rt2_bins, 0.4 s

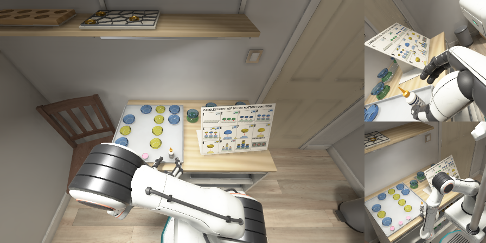R 353 229 87, 92 -17 -35, -18 -98 0, 65, tips 21 23 177, 33 109 178, 9 110 178, -14 57 94, -30 55 85. Base. Head 0 50. Camera 17 159 828, 64 0 -77, 0 -100 0

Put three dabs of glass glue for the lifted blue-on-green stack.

0 134 127 124 128 128 128 133 128 128 128 128 128 128 128 128 128 128 128 128 128 128 128 128 128 128 128 128
